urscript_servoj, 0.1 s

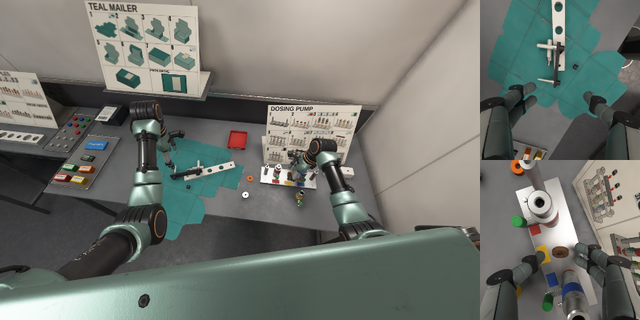R joints 10 17 82 30 -85 27, 499 -302 62, 13 22 -97, 87 -50 0, 45, tips 0 -32 145, 12 31 147, -12 31 147. L joints 30 -3 83 -3 -112 7, 562 215 201, 0 0 -100, -99 -11 -1, 72, tips 0 45 146, 12 -44 147, -12 -44 147. Torso joints 908. Base. Head -7 57. Camera 124 -9 807, 54 -7 -84, -13 -99 0
servoj([0.1668, 0.2959, 1.4246, 0.5215, -1.4754, 0.4692]) # right
rq_move(164) # right
set_thumb([0.000, -0.032, 0.145]) # right
set_index([0.012, 0.031, 0.147]) # right
set_middle([-0.012, 0.031, 0.147]) # right
servoj([0.5165, -0.0582, 1.4434, -0.0578, -1.9526, 0.1165]) # left
rq_move(109) # left
set_thumb([0.000, 0.045, 0.146]) # left
set_index([0.012, -0.044, 0.147]) # left
set_middle([-0.012, -0.044, 0.147]) # left
set_torso([0.908])
set_base([0.000, 0.000, 0.0000])
set_head([-0.1258, 0.9958])

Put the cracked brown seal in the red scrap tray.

servoj([0.1675, 0.2922, 1.4082, 0.5176, -1.4606, 0.4618]) # right
rq_move(163) # right
set_middle([-0.012, 0.031, 0.146]) # right
rq_move(108) # left
set_base([0.000, 0.000, -0.0001])
